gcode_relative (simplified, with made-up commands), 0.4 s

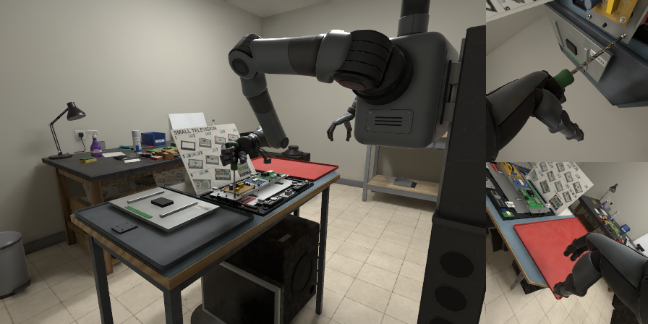R 446 -535 184, 0 0 -100, 86 51 0, 63, tips 16 7 123, 27 86 125, 6 86 125, -16 86 121. L 488 233 179, -50 85 -17, -86 -47 18, 30, tips 17 6 123, 24 -40 68, 6 -40 66, -13 -36 59. Base. Camera -131 809 370, 67 -71 -22, -73 -69 -1

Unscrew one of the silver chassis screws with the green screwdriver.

T1 G91 G1 X0.0 Y0.0 Z0.0 A0.0 B0.0 C0.0 S62.0
T2 G91 G1 X-15.2 Y-11.6 Z0.1 A-0.2 B0.3 C16.3 S30.3
T2 M100 (middle) 0.0 -0.5 -3.9
T2 M100 (ring) -0.2 -3.3 1.4
